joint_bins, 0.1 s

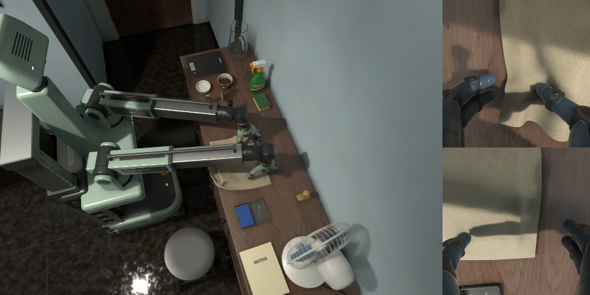R joints 14 96 269 0 -93 -14, 726 -342 832, 5 -2 -100, 100 0 5, 119, tips 0 -68 146, 12 67 147, -12 67 147. L joints -26 96 267 0 -80 26, 724 -162 834, 24 -12 -96, -97 -2 -24, 52, tips 0 35 146, 12 -33 146, -12 -33 146. Torso joints 492. Camera 397 -777 2134, 12 43 -89, 96 -27 0

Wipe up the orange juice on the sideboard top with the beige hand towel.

128 128 128 128 128 128 241 128 128 128 128 128 128 128 128 128 128 128 128 128 128 128 105 128 127 129 128 128 128 128 128 128 128
